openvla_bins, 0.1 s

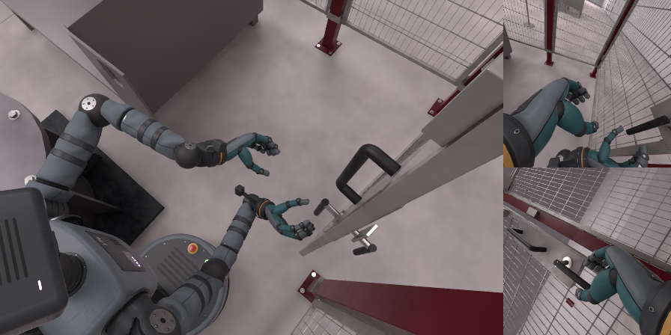R 146 124 792, 82 -34 -47, -5 77 -64, 52, tips 15 13 124, 21 80 126, 4 80 125, -12 81 122, -27 83 109. L 49 -17 778, 76 52 38, -38 84 -39, 52, tips 15 -13 124, 21 -80 125, 4 -80 126, -12 -81 122, -28 -83 110. Camera 1576, -5 -35 -94

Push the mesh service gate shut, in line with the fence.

131 126 125 138 122 137 138 128 128 128 128 128 128 128 128 128 128 128 128 128 128 128 117 114 133 128 128 128 137 128 128 128 128 128 128 128 128 128 128 128 128 128 128 128
